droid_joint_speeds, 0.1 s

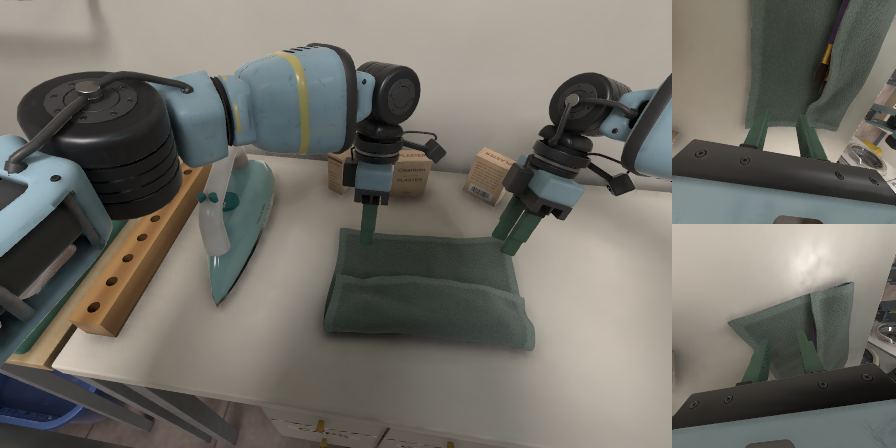R joints 127 31 -112 69 -55 85 -56, 560 -205 878, -33 21 -92, -94 0 34, 36. L joints 120 2 -101 55 112 -94 -38, 547 12 879, -32 0 -95, -95 0 32, 36. Torso joints 381. Base. Head 9 49. Camera 201 12 1280, 65 10 -75, 15 -99 0

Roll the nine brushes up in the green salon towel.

[0.13, -0.01, -0.08, 0.31, -0.33, -0.31, 0.31, 0.68, 0.06, 0.09, -0.04, 0.37, -0.28, 0.36, 0.26, 0.67, -0.001, 0.000, 0.000, 0.00, 0.00, 0.00]
